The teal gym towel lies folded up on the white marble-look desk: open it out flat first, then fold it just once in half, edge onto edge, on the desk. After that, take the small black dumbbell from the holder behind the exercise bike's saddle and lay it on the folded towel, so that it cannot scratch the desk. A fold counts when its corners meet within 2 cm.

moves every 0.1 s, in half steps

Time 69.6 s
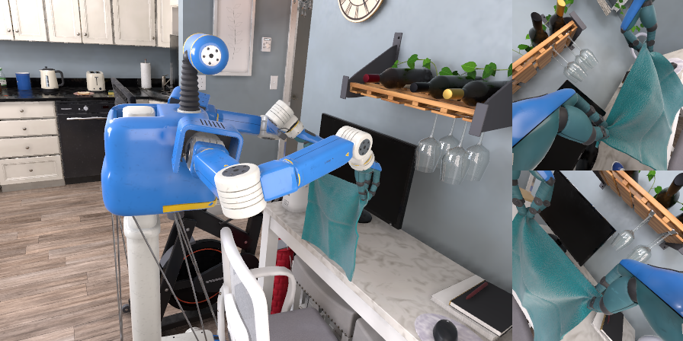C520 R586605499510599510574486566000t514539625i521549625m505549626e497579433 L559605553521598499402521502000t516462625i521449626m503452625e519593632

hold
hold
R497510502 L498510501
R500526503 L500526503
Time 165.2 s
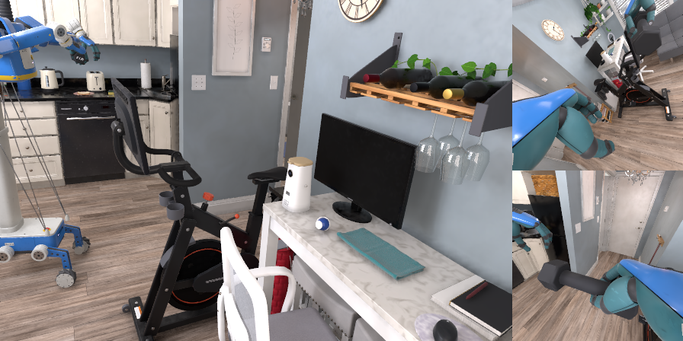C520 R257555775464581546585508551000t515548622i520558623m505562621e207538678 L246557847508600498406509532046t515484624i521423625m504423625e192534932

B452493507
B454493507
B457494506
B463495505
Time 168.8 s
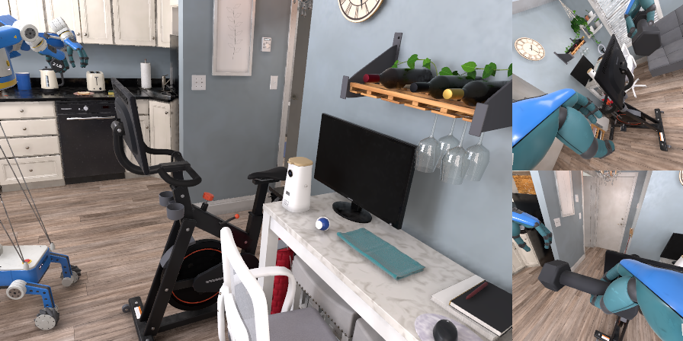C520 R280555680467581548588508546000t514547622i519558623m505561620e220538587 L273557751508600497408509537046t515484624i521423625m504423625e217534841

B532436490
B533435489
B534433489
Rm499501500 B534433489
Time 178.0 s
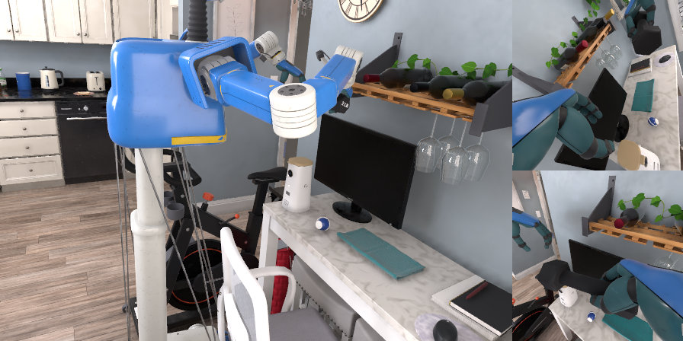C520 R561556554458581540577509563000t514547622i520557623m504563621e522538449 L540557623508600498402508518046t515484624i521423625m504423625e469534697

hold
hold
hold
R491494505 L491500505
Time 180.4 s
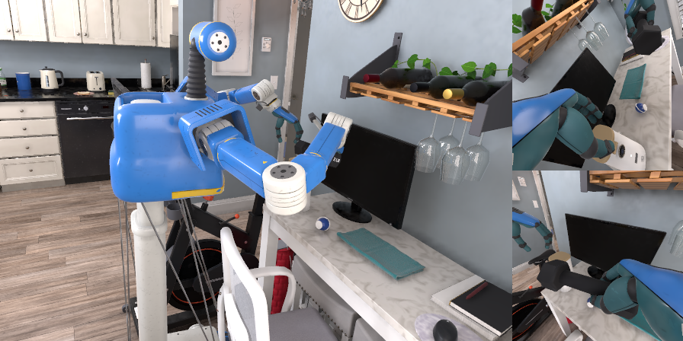C520 R560602553458581540577508563000t514547622i520557623m504563621e522583448 L539604622509600499402509518046t515484624i521423625m504423625e469579697

R497524500e505542504 L494530502e503540500
R496512498e504530502 L496516501e502526499
R494502499 L494506499
hold
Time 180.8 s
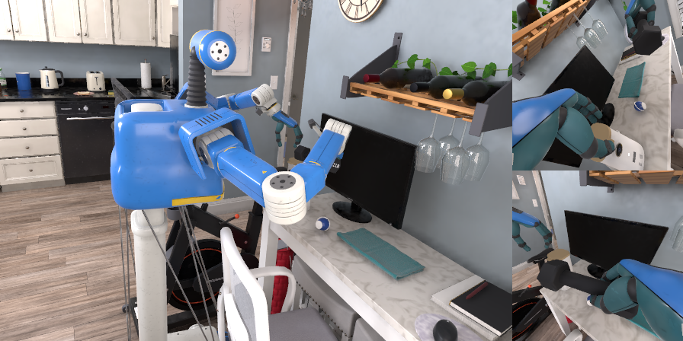C520 R560605553458581540577508563000t514547622i520557623m504563621e522589449 L539607622509600499402509518046t515484624i521423625m504423625e470584697

Rt505515494i500485494 L493500500
hold
hold
R513504497
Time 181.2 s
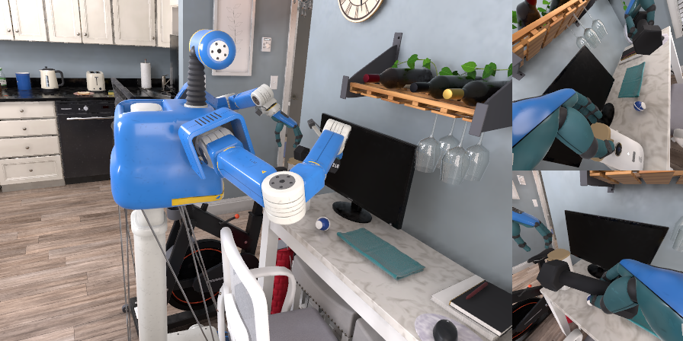C520 R560606553458581540577508563000t514547622i520557623m504563621e522589449 L539607622509600499402509518046t515484624i521423625m504423625e469584697

R532516496503502498500
R551530491502504496500
R564540488504504495500
R571546488504506495500
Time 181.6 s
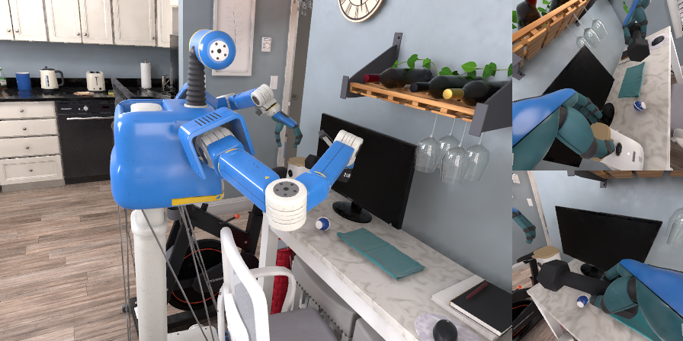C520 R573614551461582542579505562000t514547622i520557623m504563621e524594450 L539607622509600499402509518046t515484624i521423625m504423625e469584697

R573548490504506492500
R573544490504506492500
R571544488502504493500
R570544489502504493500
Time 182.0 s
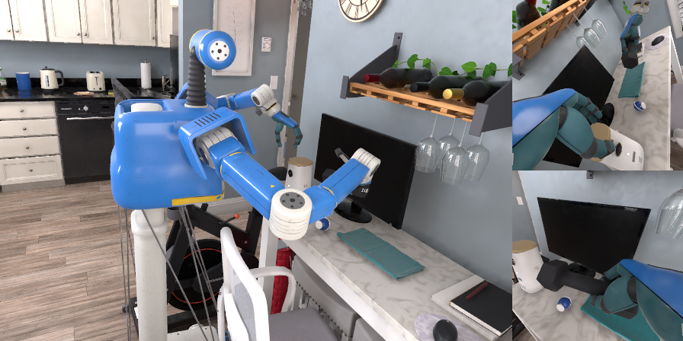C520 R589626549466583545581501559000t514547622i520557623m504563621e527602455 L539607622509600499402509518046t515484624i521423625m504423625e469584697

R571544491504506492500
R571544491505506494500
R570544489504506495500
R571544488502506493500
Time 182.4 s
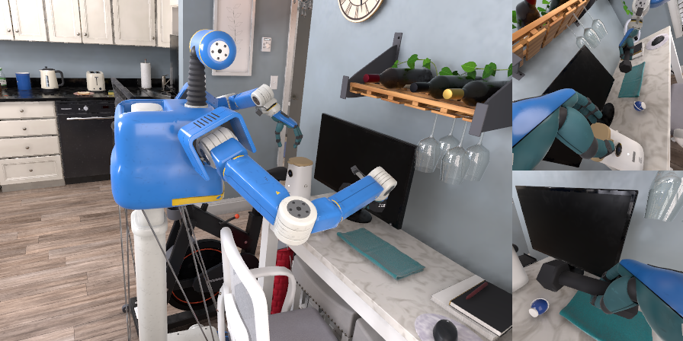C520 R605637547471583548583497556000t514547622i520557623m504563621e531610462 L539607622509600499402509518046t515484624i521423625m504423625e469584697

R571544488502506493500
R570544489504506492500
R567544492503506490500
R552544495500504490500
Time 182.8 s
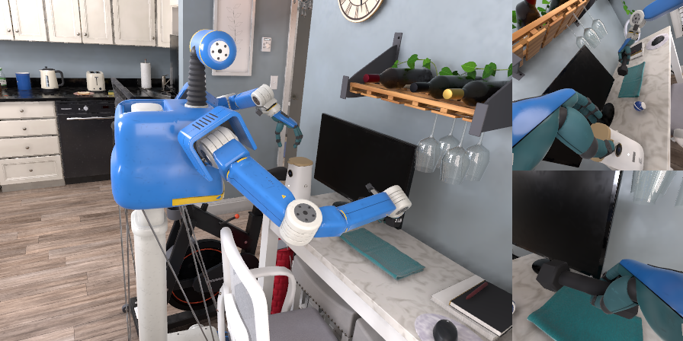C520 R621649544477584550585492553000t514547622i520557623m504563621e536616471 L539607622508600499402509518046t515484624i521423625m504423625e469584697

R537544499498504491500
R521540504498506491500
R512538506497506490500
R508538507496506488500
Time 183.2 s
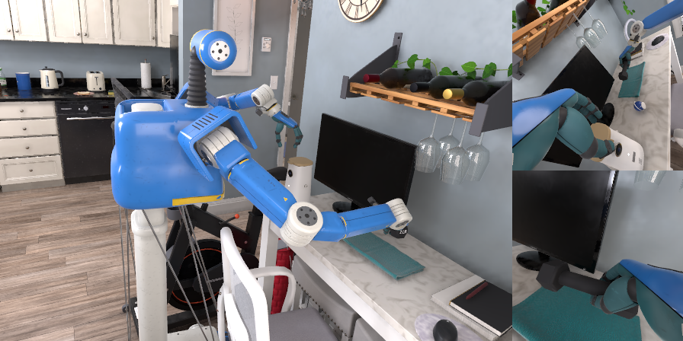C520 R626660545484586548586488550000t514547622i520557623m504563621e537620477 L539607622508600499402509518046t515484624i521423625m504423625e469584697

R505540506496504488500
R505540509497504490500e499516516
R506540508495504491500e501514517
R505530506497504492500e501512514
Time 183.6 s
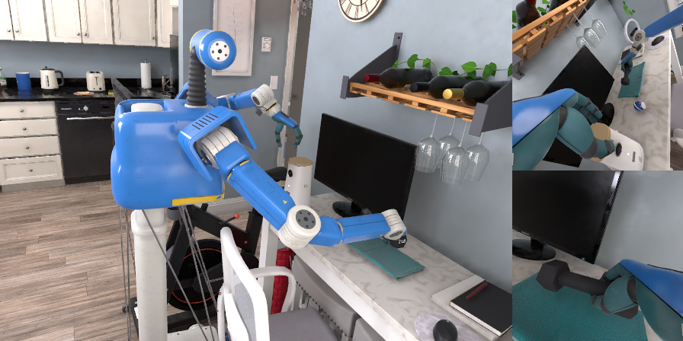C520 R629671546491589545586484548000t514547622i520557623m504563621e537624480 L539607622508600499402509518046t515484624i521423625m504423625e469584697

R501518504498504494500
R497504500t506516493m500499499
hold
hold
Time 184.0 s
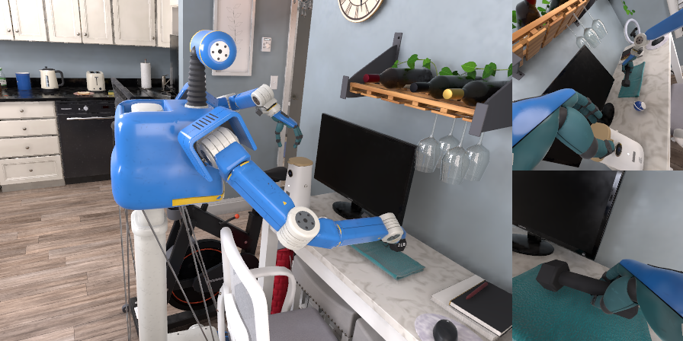C520 R629674547493589544587483547000t514547622i520557623m504562620e536625481 L539607622508600499402509518046t515484624i521423625m504423625e469584697

R496488501
hold
R496490501
R496494501
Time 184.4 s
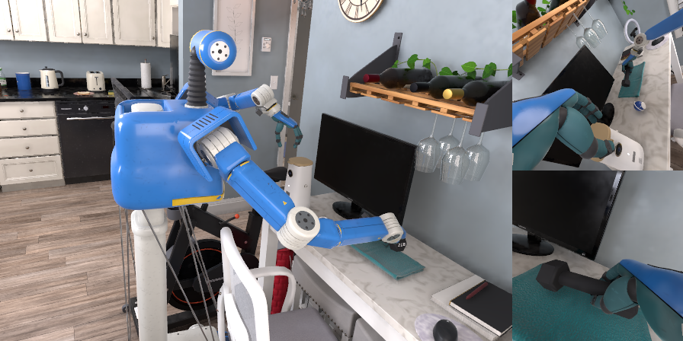C520 R629674547493589544586483547000t514547622i520557623m504562620e536625481 L539607622508600499402509518046t515484624i521423625m504423625e469584697

R496498501
R496498501
R496498501
R494498499
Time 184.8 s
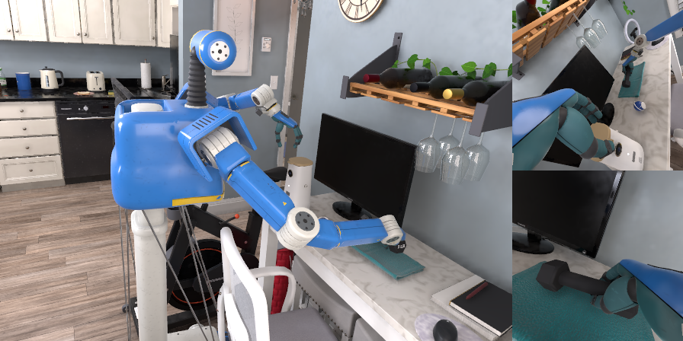C520 R629676547493589545586483547000t514547622i520557623m504562620e536626482 L539607622508600499402509518046t515484624i521423625m504423625e469584697

R494498499
R494496499
R496498501
R496498501
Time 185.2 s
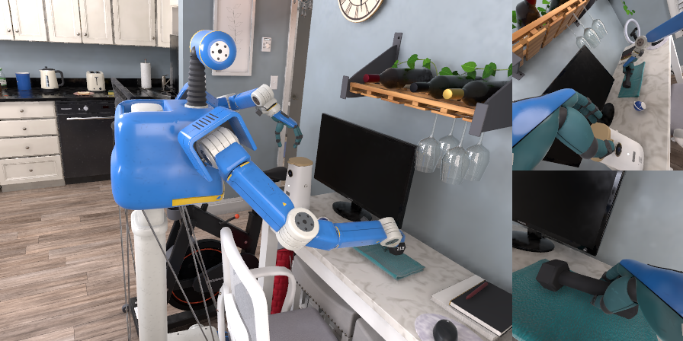C520 R629678547493589545587483547000t514547622i520557623m504562620e536627482 L539607622508600499402509518046t515484624i521423625m504423625e469584697

R496498501
R496498498502500499500
R494500499
R496500501
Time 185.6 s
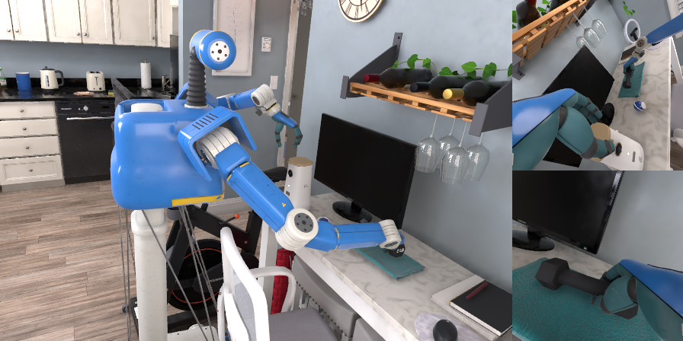C520 R629679547494589545586482547000t515547622i520557623m504562620e536628483 L539607622509600499402509518046t515484624i521423625m504423625e469584697

R496500501
R496502501t504521489i500488496m500502503
R496500501
hold
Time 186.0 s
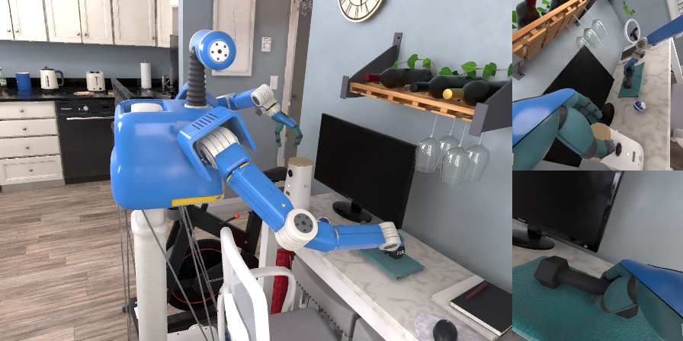C520 R629681547493589546586482547000t514549621i522558623m504564622e536629484 L539607622509600499402509518046t515484624i521423625m504423625e469584697

R496494501
hold
hold
Rt504516492i499489496
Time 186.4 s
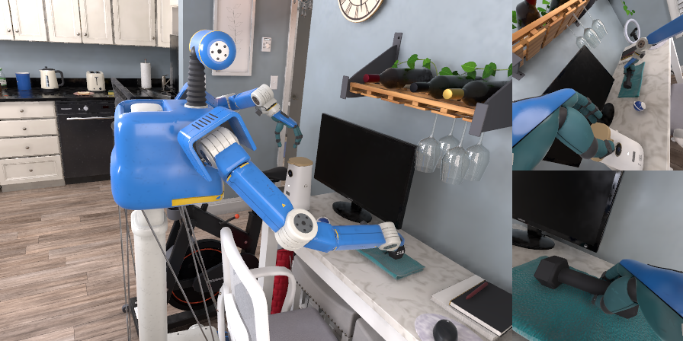C520 R629681547494589546587482547000t514549621i522558623m504564622e536629484 L539607622509600499402509518046t515484624i521423625m504423625e469584697

R497488502t502502499i499496499m500500502
R497486502t501486502i499504501m500501502
R496486501t501480503i500508502m500503503
R496488501t501478503i500510502m500504502
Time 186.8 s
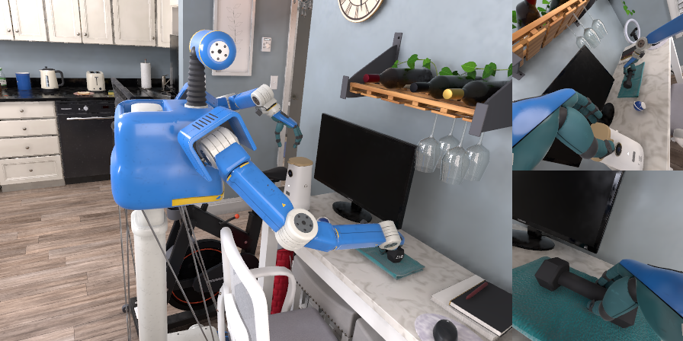C520 R629680547494589545587482547017t514533624i521564625m504565625e536628484 L539607622509600499402509518046t515484624i521423625m504423625e469584697

R496488501t501483501i500508501m500505501
Rt501486500m500505500
R497496500t501492500i500503500
Rt500498500i500503500m500503500
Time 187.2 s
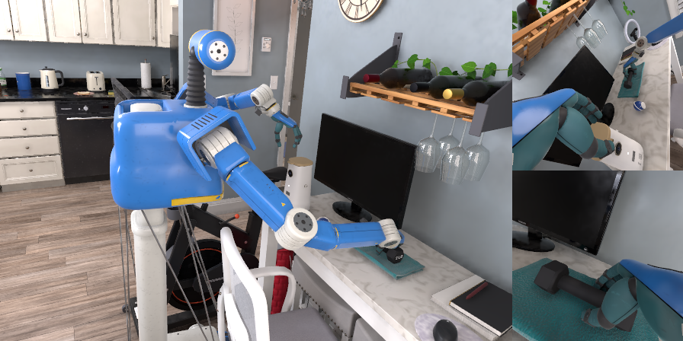C520 R629678547494589545586482547038t516518624i521571626m504571625e536628483 L538607622509600499402509518046t515484624i521423625m504423625e469584697

Rt500502500
Rt500503500i500501500
Rt499499500i500503500m500504500
hold
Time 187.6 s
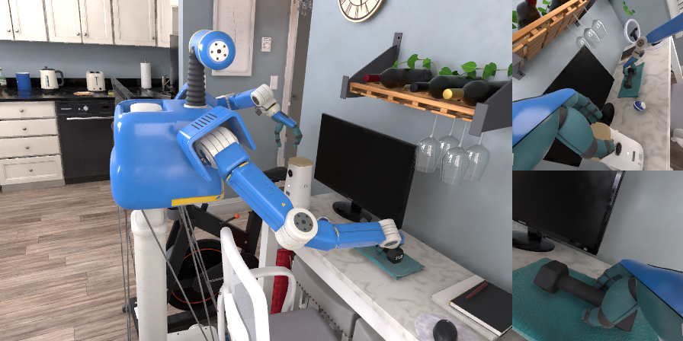C520 R629678547494589545586482547039t515519624i521574626m504574625e536628483 L538607622509600499402509518046t515484624i521423625m504423625e469584697

R497494500
Rt500499500
R497496500t500497500i500503500m500503500
Rt500497500
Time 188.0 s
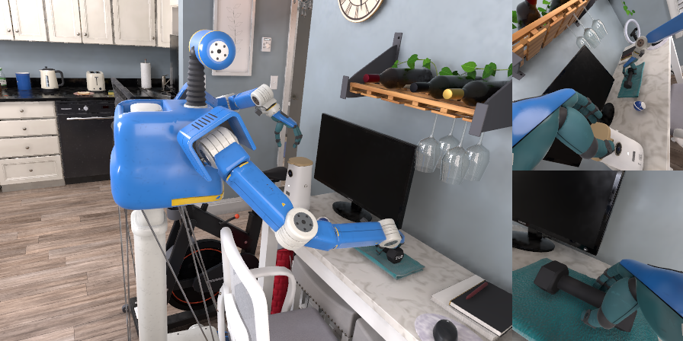C520 R629678547494589545586482547044t515517624i521576626m504577625e536628483 L538607622509600499402509518046t515484624i521423625m504423625e469584697

R497496500t500495500i500505500m500504500
R497494500t500495500m500504500
Rt500495500i500505500m500504500
R497494500t500495500i500505500m500504500
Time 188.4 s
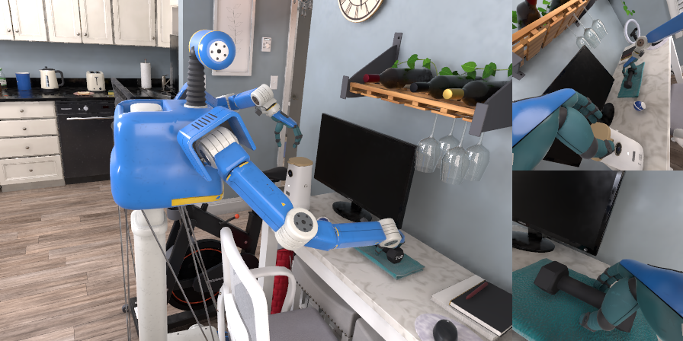C520 R629678547494589545586482547055t515512624i521582626m504582625e536628483 L538607622509600499402509518046t515484624i521423625m504423625e469584697

R497494500t500495500i500505500m500504500
R497494500t500495500i500505500m500505500
R498494501t500495500i500505500m500505500
R498494501t500495500i500505500m500505500
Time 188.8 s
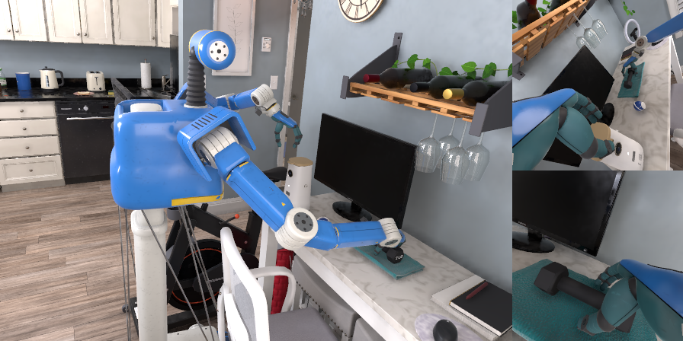C520 R629677547494589545586482547066t515506624i521588626m504587626e536627483 L538607622509600499402509518046t515484624i521423625m504423625e469584697

R498494501t500494500i500505500m500506500
R497492500t500495500i500504500m500505500
hold
R497494500
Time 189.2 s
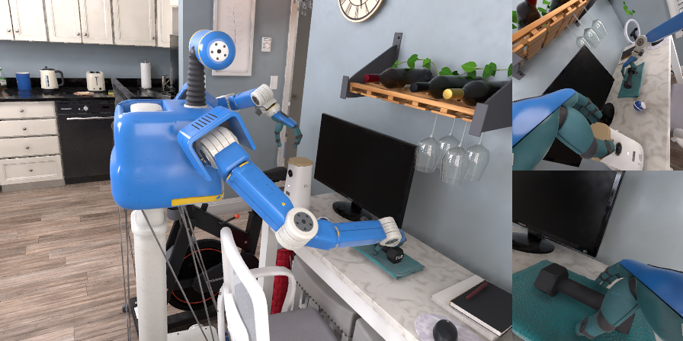C520 R629677547494589545586482547077t515501624i521593626m504593626e536627482 L538607622509600499402509518046t515484624i521423625m504423625e469584697

hold
hold
hold
hold
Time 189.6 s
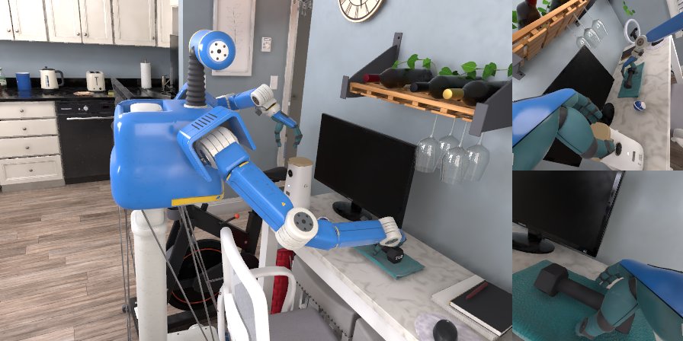C520 R629677547494589545586482547077t515501624i521593626m504593625e536627482 L538607622509600499402509518046t515484624i521423625m504423625e469584697

R499494498
R500494497
hold
hold
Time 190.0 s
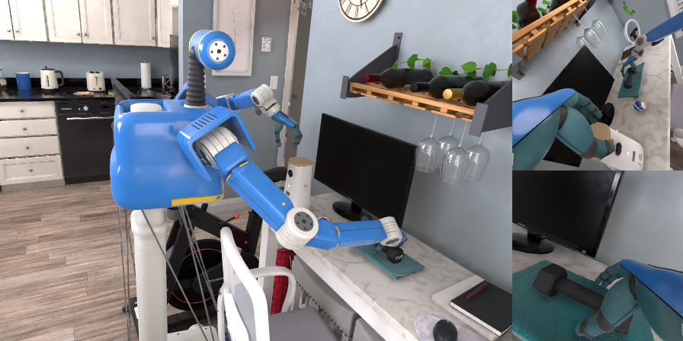C520 R629676547494589545586482547077t515501624i521593626m504593625e536627482 L538607622509600499402509518046t515484624i521423625m504423625e469584697

hold
R496490501
R494480499
R493468498
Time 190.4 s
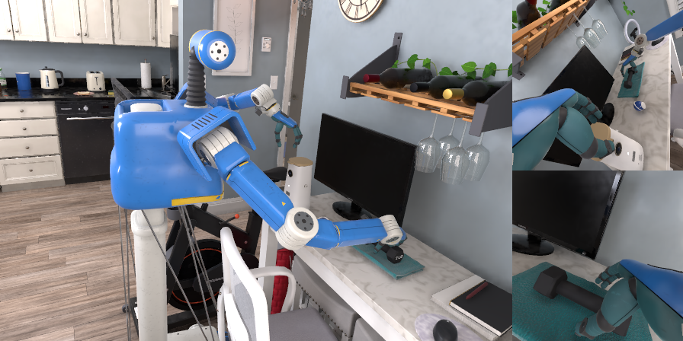C520 R629674547494589545586482547077t515501624i521593626m504593625e536627482 L538607622509600499402509518046t515484624i521423625m504423625e469584697

R492460496
R490456497
R490456497
R489458496
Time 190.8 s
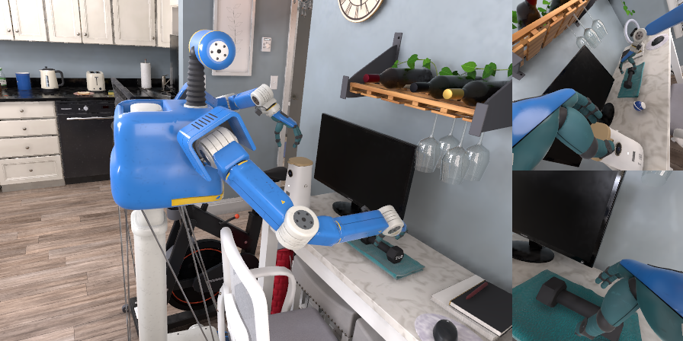C520 R628666546494589545586482547077t515501624i521593626m504593625e536624477 L538607622509600499402509518046t515484624i521423625m504423625e469584697

R485456494497500500500
R470442493493498500500
R453426488490498503500e491452449
R443420485488498501500
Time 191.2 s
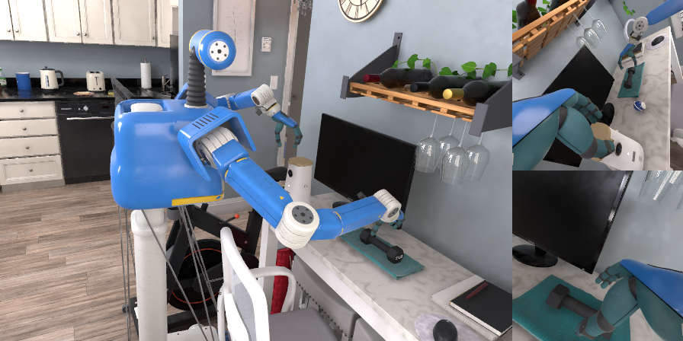C520 R621654544493591540586486548077t515501624i521593626m504593625e534617469 L539607622509600499402509518046t515484624i521423625m504423625e469584697

R441422485487498503500
R442420487487498503500
R443422485487500503500
R442422487487498503500
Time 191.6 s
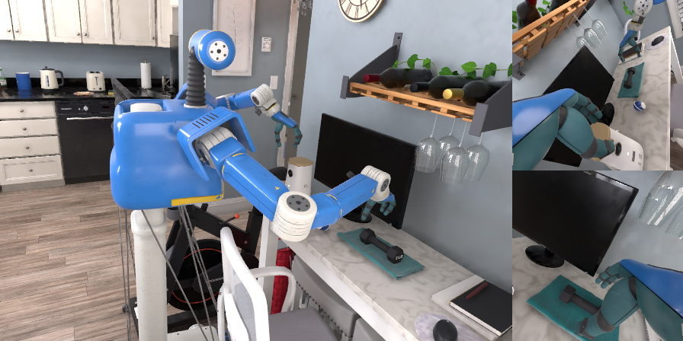C520 R609638540492595531586491550077t515501624i521593626m504593625e531606459 L538607622509600499402509518046t515484624i521423625m504423625e469584697

R445424487487498503500
R453436488490498503500
R465452491494500502500
R479474496497500502500
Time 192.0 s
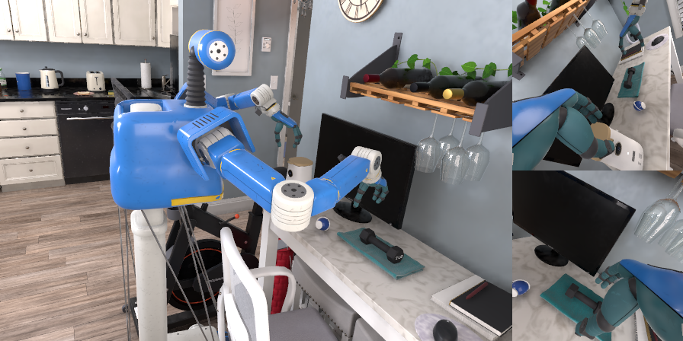C520 R601627538491596525586495551077t515501624i521593626m504593625e528596454 L538607622509600499402509518046t515484624i521423625m504423625e469584697

hold
hold
hold
R498496501
